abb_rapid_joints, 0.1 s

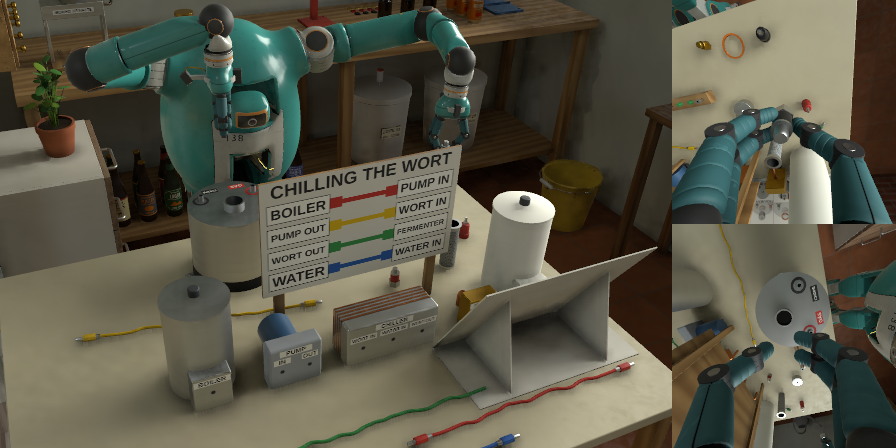R joints 106 58 -58 100 -67 109 86, 401 -141 1185, 0 0 -100, -97 25 0, 22, tips 0 -20 145, 12 19 147, -12 19 147. L joints 57 99 -46 101 -75 85 94, 401 455 1020, 5 -8 -100, 26 96 -7, 11, tips 0 15 145, 12 -15 147, -12 -12 146. Torso joints 486. Base. Camera 1815 -509 1877, -76 35 -55, 40 91 2
T_ROB_R: MoveAbsJ [105.9,58.2,-58.1,100.2,-67.5,109.3,86.2], vmax, fine, tool0;
T_ROB_R: g_MoveTo 22.0;
T_ROB_R: Set_thumb [0.0,-20.1,145.4];
T_ROB_R: Set_index [11.5,18.9,146.7];
T_ROB_R: Set_middle [-11.5,19.1,146.9];
T_ROB_L: MoveAbsJ [56.9,98.6,-46.4,100.7,-75.0,84.8,94.5], vmax, fine, tool0;
T_ROB_L: g_MoveTo 11.3;
T_ROB_L: Set_thumb [0.0,15.2,145.2];
T_ROB_L: Set_index [11.5,-14.6,146.5];
T_ROB_L: Set_middle [-11.5,-11.9,145.6];
Set_torso [485.7];
Set_base [0.0,0.0,0.0];

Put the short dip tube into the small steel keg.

T_ROB_R: MoveAbsJ [106.5,57.5,-59.5,100.4,-67.5,108.0,86.8], vmax, fine, tool0;
T_ROB_R: g_MoveTo 22.4;
T_ROB_R: Set_thumb [0.0,-19.7,145.5];
T_ROB_R: Set_index [11.5,18.8,146.9];
T_ROB_R: Set_middle [-11.5,19.4,147.0];
T_ROB_L: MoveAbsJ [57.0,98.6,-46.4,100.7,-75.1,84.8,94.5], vmax, fine, tool0;
T_ROB_L: g_MoveTo 0.0;
T_ROB_L: Set_thumb [0.0,3.5,140.4];
T_ROB_L: Set_index [11.5,-2.8,141.7];
T_ROB_L: Set_middle [-11.5,-4.6,142.6];
